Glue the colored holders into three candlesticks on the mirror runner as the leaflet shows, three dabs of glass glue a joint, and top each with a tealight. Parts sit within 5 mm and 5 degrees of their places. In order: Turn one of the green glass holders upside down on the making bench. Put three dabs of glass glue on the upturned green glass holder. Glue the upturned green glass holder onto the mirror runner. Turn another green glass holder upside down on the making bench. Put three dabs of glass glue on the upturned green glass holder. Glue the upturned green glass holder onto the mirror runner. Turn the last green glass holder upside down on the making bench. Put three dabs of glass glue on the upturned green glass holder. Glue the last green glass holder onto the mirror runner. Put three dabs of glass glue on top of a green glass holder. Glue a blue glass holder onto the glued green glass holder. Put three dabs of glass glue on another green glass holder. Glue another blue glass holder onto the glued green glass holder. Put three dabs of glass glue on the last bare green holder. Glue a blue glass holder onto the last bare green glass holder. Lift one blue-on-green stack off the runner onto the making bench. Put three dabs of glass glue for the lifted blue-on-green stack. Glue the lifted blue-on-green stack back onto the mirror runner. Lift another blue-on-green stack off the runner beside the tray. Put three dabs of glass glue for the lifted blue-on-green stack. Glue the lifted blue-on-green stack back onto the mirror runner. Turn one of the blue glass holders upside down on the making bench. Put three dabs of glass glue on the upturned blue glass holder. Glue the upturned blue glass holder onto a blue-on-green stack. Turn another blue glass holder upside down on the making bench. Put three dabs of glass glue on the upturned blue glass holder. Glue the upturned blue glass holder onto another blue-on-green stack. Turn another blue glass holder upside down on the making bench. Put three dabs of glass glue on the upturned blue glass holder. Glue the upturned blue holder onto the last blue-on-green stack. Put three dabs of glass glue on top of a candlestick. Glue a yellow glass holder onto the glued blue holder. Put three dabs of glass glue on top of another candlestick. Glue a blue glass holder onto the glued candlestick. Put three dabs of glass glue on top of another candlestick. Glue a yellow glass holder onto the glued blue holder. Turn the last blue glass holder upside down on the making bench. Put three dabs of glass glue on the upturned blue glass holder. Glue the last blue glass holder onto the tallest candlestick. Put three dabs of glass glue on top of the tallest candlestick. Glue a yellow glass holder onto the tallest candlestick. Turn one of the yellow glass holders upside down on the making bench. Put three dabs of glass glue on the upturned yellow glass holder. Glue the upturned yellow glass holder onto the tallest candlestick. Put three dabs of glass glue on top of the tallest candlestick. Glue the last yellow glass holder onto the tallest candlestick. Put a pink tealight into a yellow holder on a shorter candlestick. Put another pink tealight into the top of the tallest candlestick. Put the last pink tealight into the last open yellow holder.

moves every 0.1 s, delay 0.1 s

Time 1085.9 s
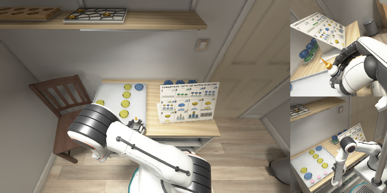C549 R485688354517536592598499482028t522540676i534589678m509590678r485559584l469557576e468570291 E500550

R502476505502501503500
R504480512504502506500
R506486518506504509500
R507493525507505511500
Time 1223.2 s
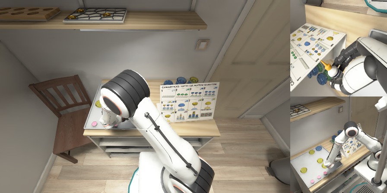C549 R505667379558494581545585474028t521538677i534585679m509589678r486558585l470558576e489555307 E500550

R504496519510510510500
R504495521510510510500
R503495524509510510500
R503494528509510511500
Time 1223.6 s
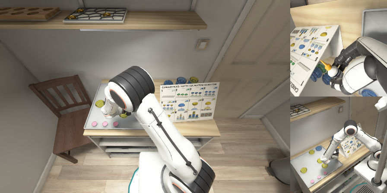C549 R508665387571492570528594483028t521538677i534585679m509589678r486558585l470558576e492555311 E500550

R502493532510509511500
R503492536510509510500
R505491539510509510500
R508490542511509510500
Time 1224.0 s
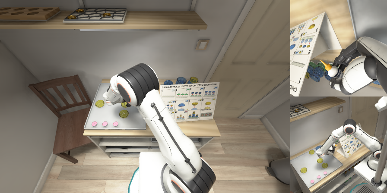C549 R509662401582495556511599494028t521538677i534585679m509589678r486558585l470558576e496557317 E500550

R511489542512508510500
R514489541513507509500
R517489539513507508500
R519491536514506508500t503508498l500500501
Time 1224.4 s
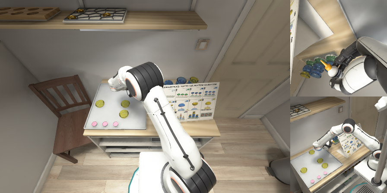C549 R515659419590498543497599512027t521538677i534585679m509589678r486558585l470558576e500560324 E500550

R521492533515506508500
R525492530515506507500
R527492529515505507500
R528494526514505507500
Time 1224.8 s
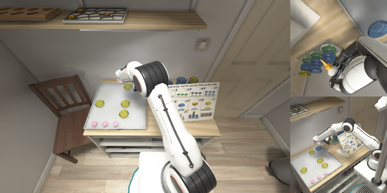C549 R525655433595500532489593534027t522538677i534586679m509588678r486559585l469558577e506563330 E500550

R529496524515505507500
R530497522515505507500
R531496519515505507500
R532495519515505507500
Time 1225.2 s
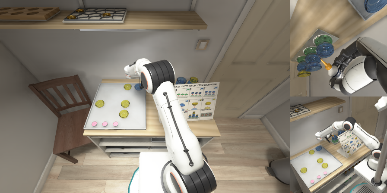C549 R537654443597504523484582555027t522538677i534586679m509588678r486559585l469558577e512564334 E500550

R531496518514505508500
R531497517514504508500
R532497516515504508500
R531498515515504508500
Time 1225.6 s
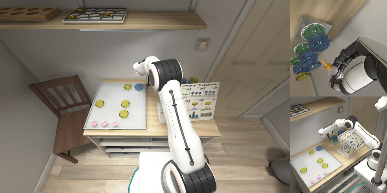C549 R551653451598511516481566573027t522538677i534586679m509588678r486559585l469558577e518564336 E500550

R530499514514504508500
R524502511511503506500
R518505507508502505500
R511510504505501503500
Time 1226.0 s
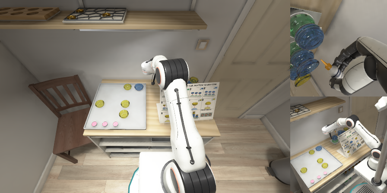C549 R562654457597519511480548585027t522538677i534586679m509588678r486559585l469558577e524565338 E500550

R505514500
R501516499t501507499
R499515498
R499513498
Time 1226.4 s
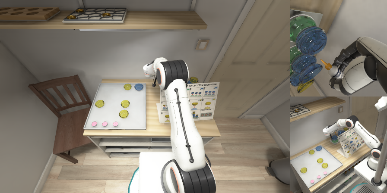C549 R564660457597521511480546587028t522538677i534586679m509588678r486559585l469558577e526568340 E500550

R499511496
R499507496
R500503497
hold
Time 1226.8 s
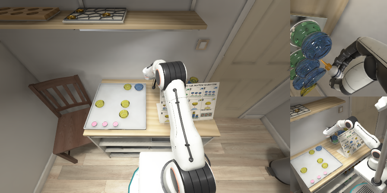C549 R564665456597521511480546587028t522538677i534586679m509588678r486559585l469558577e525570342 E500550

hold
R500499499
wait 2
R500499498
hold
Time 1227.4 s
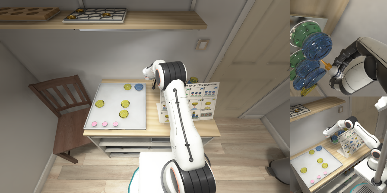C549 R564665456597521511480546587028t522538677i534586679m509588678r486559585l469558577e525570342 E500550

hold
hold
Rt500511498i499492498m500497499
Rt501516497i498490497m500495498r500501498l501500498
Rr500501497l501501497
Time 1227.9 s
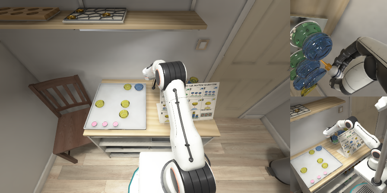C549 R563665456597521511480546587027t521538677i535585679m509588678r486559585l469558577e525570342 E500550

Rm500494498r500501497
Rt502515496r500501497l500501498
hold
hold
Rr500501499l500500499
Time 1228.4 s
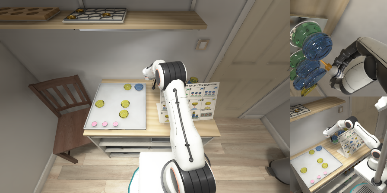C549 R563665456597521511480546587026t521539677i534585679m509588678r486560581l469559573e525570342 E500550

hold
R501498499
hold
hold
R501499499
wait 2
R499500500
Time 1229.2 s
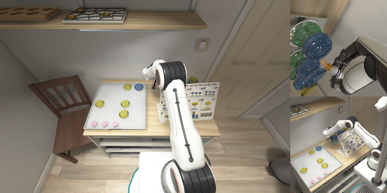C549 R564665456597521511480546587026t521539677i534585679m509588678r486561580l468559572e525570342 E500550

R497502501
R497503500
R499502498
R500501498
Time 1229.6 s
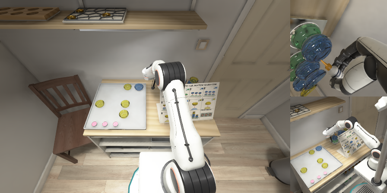C549 R563666457597521511480546587026t521539677i534585679m509588678r486561580l468559572e524571342 E500550

R500501498
hold
hold
hold
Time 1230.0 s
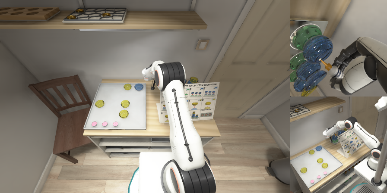C549 R562667456597521511480546587026t521539677i534585679m509588678r486561580l468559572e524571342 E500550

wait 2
R501497500t503513497i498491497m499495498r499501499
R501495501t503511498m499496499
R500494502t502510498i499492498m499497499
R497496504t501509498i499493498m500498499l501500500
R493498507501499500500r500499501l501500501
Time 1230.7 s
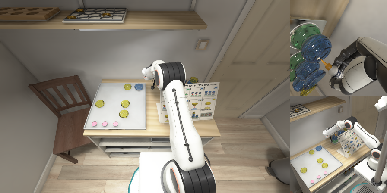C549 R562665457597521511480546587027t522538677i534585679m508588678r485561579l468559572e524571342 E500550

R491500508t501509498r500499502
R492501506t502508499i499494498r500499502l501499502
R494500503r500499502l501499502
R498500501
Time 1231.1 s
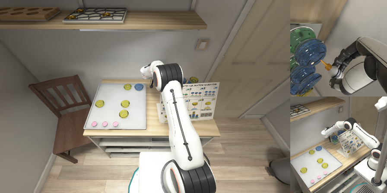C549 R559666461597521512480545587027t521538677i535585679m509588678r485560581l469559574e523574343 E500550

R500498500t501508498r500500502l501500501
Rl501500501
Rm500499499r500500501
Rt501510498m500498499r500499501l501499501
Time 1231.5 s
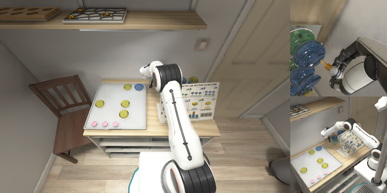C549 R558666461597521512479545587027t522538677i535585679m509588678r486560584l469558576e522574344 E500550

Rt502514497i498492497m500496499r500499500l501500500
Rt502516497i498490497m500495499r500501498l500501498
Rr500501497
Rr500501497l500501498
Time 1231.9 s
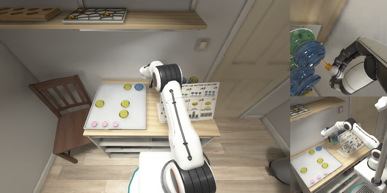C549 R558666461597521512479545587027t522539677i535585679m509588678r486560583l469558575e522574344 E500550

Rm499494498r500501497l500501498
hold
hold
R500499499
hold
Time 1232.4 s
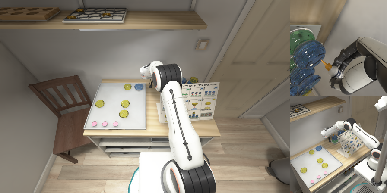C549 R558666461597521512479545587026t522539677i535585679m508588678r486561580l469559572e522574344 E500550

R500500498
R500501498
hold
R500500499
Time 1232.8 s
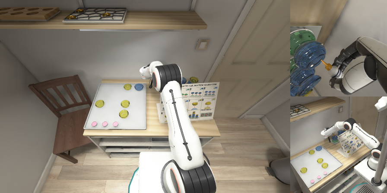C549 R558666461597521512479545587026t522539677i535585679m508588678r486561580l469559572e522574344 E500550

hold
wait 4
R501497499t502513497i498491497m500496498
R502495500t501512498i498492498m500497499
R505494502t501510498
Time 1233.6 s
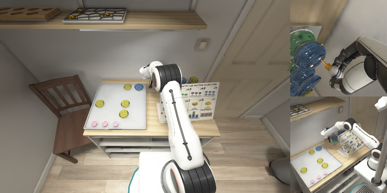C549 R557666461597521512479545587027t522538677i535585679m508588678r486561580l469559572e522574344 E500550

R509495503i498493498m500498499
R512498503t501509498r500500501l501499501
R513500502
R511501502t502508498i499494498r500499502l501499502
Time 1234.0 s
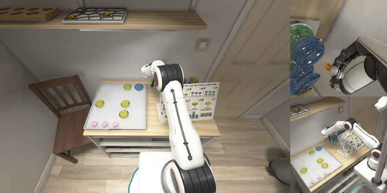C549 R561665462597521512480545587027t521538677i534585679m508588678r486561580l469559573e524574344 E500550

R508500501
R504500500r500499502l501500502
hold
Rt501508499m500499500r500500501l501499501
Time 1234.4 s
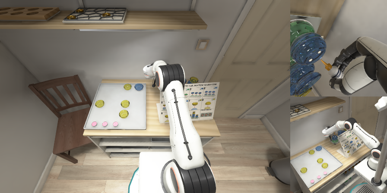C549 R564666463597521512479545587027t522538677i534585679m508588678r486560583l469558575e525575345 E500550

Rr499500501l501499501
Rt501510498i499493498m500498499
Rt501514497i499491497m500496498
Rt502516496i498490497m500495498r500501498l500501498
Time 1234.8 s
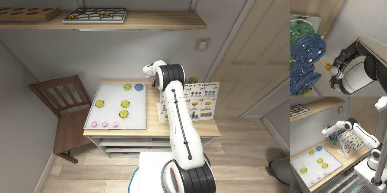C549 R564666463597521512479545587027t521538677i534585679m509588678r485559584l470557576e525575345 E500550

Rr500501497
Rm500495498r500501497l500501498
Rr500501498l500501498
hold
hold
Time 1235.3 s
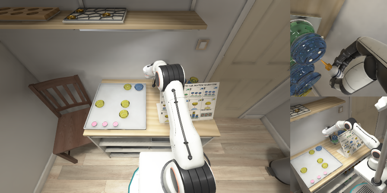C549 R564666463597521512479545587026t521539677i534585679m509588678r486561580l469559573e525575345 E500550

R501500498
R500501498
R499501498
R499501497
R500501497
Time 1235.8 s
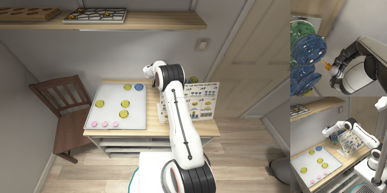C549 R564666463597521512479545587026t521539677i534585679m509588678r486561580l469559573e525575345 E500550

R500501498
hold
R500499499
hold
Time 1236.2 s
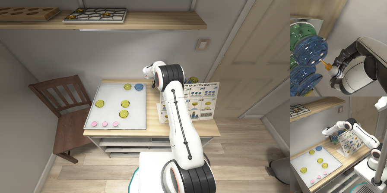C549 R563667462597521512479545587026t521539677i534585679m509588678r486561580l469559573e525575345 E500550

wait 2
R501496499t502513497i498491497m500496499r500501499
R501492499t502511497i499492497m500497499
R501485499t502510498i499492498
R500481499t502509498i499493498
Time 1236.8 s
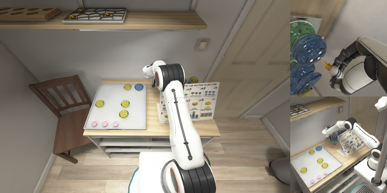C549 R563665462597521513479545587027t521539677i535585679m509589678r486561580l469559572e525574344 E500550

R498479498499500498500m500498499r500499501l501500501
R496482495497499496500
R491487493494497494500t501508498i498494498r500499502l501499502
R488494490491495492500t501508499
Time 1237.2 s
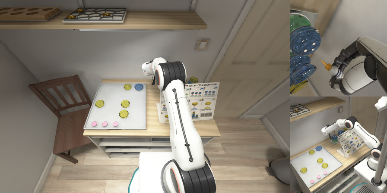C549 R562657461598517514480548585027t521538677i535585679m509589678r486561581l469559573e525570342 E500550

R484498488490494490500r500499502l501499502
R483500487489494489500
R483501487488494489500
R482502487488494489500r499500501l500500501
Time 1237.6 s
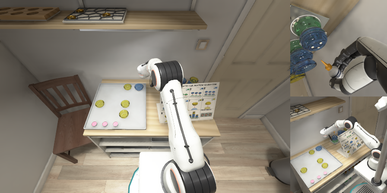C549 R555656457598505521481564574027t521538677i534585679m509589677r486560583l470558575e521568340 E500550

R483501486489495489500
R482502485489495489500
R483500485489494489500
R482500485488494489500
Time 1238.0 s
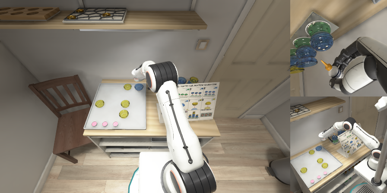C549 R546656452595493531486579560027t521538677i534585679m509589677r485560584l469558576e516568338 E500550

R482500485489495489500
R482501484489495489500
R482501483489495489500
R483500481489495488500
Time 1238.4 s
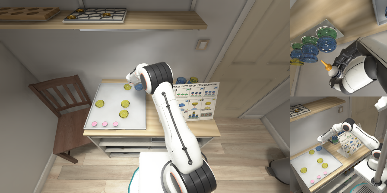C549 R537656446589484542496590544027t521538677i534585679m509589677r485560584l469558576e511568336 E500550

R483499480489496488500
R482498479488496489500
R481498477488496489500
R480499475489496488500
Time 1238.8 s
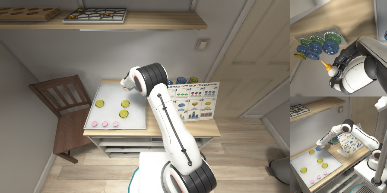C549 R529656438582477553510596527027t521538677i534585679m509589677r485560584l469558576e506567333 E500550

R480499473489497488500
R480499470489498488500
R480499467489498488500
R480500464488498488500
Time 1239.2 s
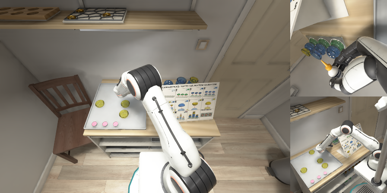C549 R519656426574473562526596511027t521538677i534585679m509589677r485560584l469558576e500566329 E500550

R479500461488498488500
R479501459488498489500
R481501458488498489500
R482500456488498488500
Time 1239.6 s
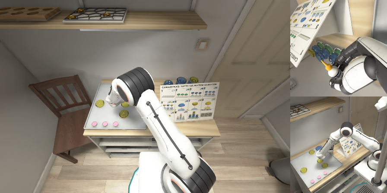C549 R509657410565474571543590494027t521538677i534585679m509589677r485560584l469558576e493564323 E500550

R483501457488498489500
R484502460488498490500t502508498i500495499l501500501
R486504463488497490500
R487506466488496490500
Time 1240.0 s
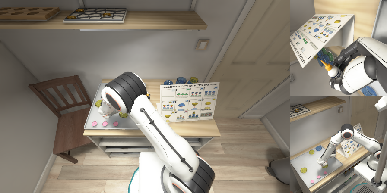C549 R501658393557479579557579480027t521538677i535585679m509589678r485560584l469558577e487563315 E500550

R489506469488495490500
R491507473488495490500
R492508475487495491500
R492508477487494491500
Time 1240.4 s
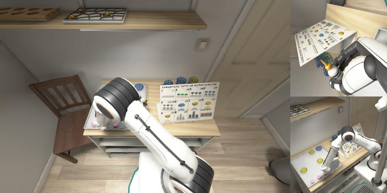C549 R495662380547487587571564471027t522538677i535585679m509589678r485560584l469558577e482562308 E500550

R492507479488494491500
R494508480488493491500
R495509481487493492500
R496508482487493491500
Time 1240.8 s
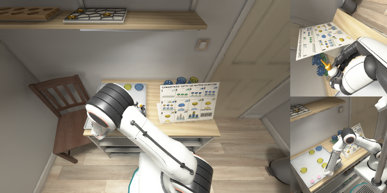C549 R491666372537499593582548468027t522538677i535585679m509589678r485560584l469558577e478562302 E500550

R496508483488493491500
R496510484487493491500
R497510485488493491500
R498510485488493491500
